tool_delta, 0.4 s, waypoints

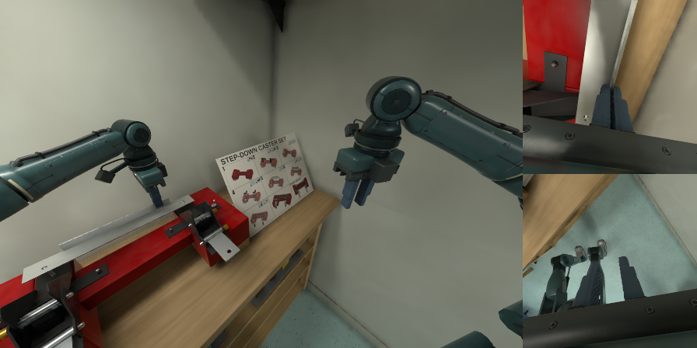R 203 248 299, -1 100 1, 96 0 27, 26. L -309 339 402, -1 100 -1, -72 0 69, 3. Base. Head -15 31. Camera 519, 0 52 86, 100 0 0

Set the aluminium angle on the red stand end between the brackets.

R500500500 L499500514500501500497 B500500500
